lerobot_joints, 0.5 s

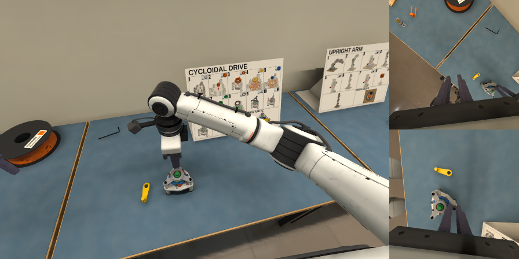R joints 60 6 -66 87 58 -106 161, 441 8 92, 0 0 -100, 100 -3 0, 13. L joints 110 73 -84 125 -70 107 -71, 330 311 305, 0 0 -100, 82 -58 0, 21. Torso joints 385. Base. Head -9 48. Camera 148 -12 572, 66 -10 -74, -15 -99 0
{"right_j1.pos": 59.9, "right_j2.pos": 6.4, "right_j3.pos": -66.1, "right_j4.pos": 86.6, "right_j5.pos": 57.7, "right_j6.pos": -105.8, "right_j7.pos": 161.0, "right_grip.pos": 10, "left_j1.pos": 110.0, "left_j2.pos": 73.2, "left_j3.pos": -83.8, "left_j4.pos": 124.6, "left_j5.pos": -69.9, "left_j6.pos": 107.3, "left_j7.pos": -70.5, "left_grip.pos": 16, "t1.pos": 385.1, "forward.pos": 0.0, "left.pos": 0.0, "turn_left.pos": 0.0, "pan.pos": -8.5, "tilt.pos": 48.1}

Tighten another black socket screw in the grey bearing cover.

{"right_j1.pos": 65.4, "right_j2.pos": 8.5, "right_j3.pos": -72.6, "right_j4.pos": 87.0, "right_j5.pos": 64.2, "right_j6.pos": -101.2, "right_j7.pos": 114.5, "right_grip.pos": 10, "left_j1.pos": 110.0, "left_j2.pos": 73.2, "left_j3.pos": -83.8, "left_j4.pos": 124.5, "left_j5.pos": -69.9, "left_j6.pos": 107.3, "left_j7.pos": -70.5, "left_grip.pos": 16, "t1.pos": 384.8, "forward.pos": 0.0, "left.pos": 0.0, "turn_left.pos": 0.0, "pan.pos": -8.7, "tilt.pos": 48.0}
